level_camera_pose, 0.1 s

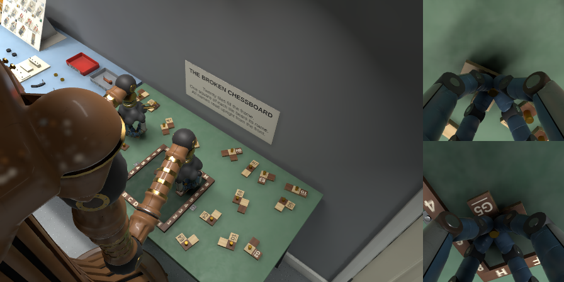R -68 1169 742, 0 100 0, 36 0 93, 8, tips 0 -13 178, 14 0 178, 0 14 178, -13 0 178. L -311 1165 1020, 0 100 0, 84 0 -54, 7, tips 0 13 178, 13 0 179, 0 -14 179, -13 0 179. Base. Camera 1202, 2 77 64, 100 -3 0
R483792435500600500536500593008t500500500i500500500m500500500r500500500 L422791505500600500584500446007t500500500i500500500m500500500r500500500 B500500500

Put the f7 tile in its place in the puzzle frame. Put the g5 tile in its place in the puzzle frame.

R483792436500600500536500593009t500499500i501500500m500501500r499500500 L424786503500600500577500436000t500488494i483499490m501518489r517499490
